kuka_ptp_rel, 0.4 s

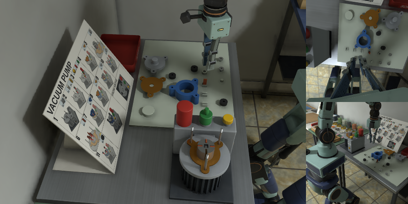R joints 20 10 -6 122 2 49 -38, 371 -158 189, 0 1 -100, 20 -98 -1, 16. Torso joints 351. Base. Camera 602 641 873, -4 -68 -73, -100 9 -2

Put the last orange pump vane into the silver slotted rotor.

PTP_REL {A1 4.04, A2 6.74, A3 -3.91, A4 0.05, A5 2.96, A6 -6.71, A7 4.67}
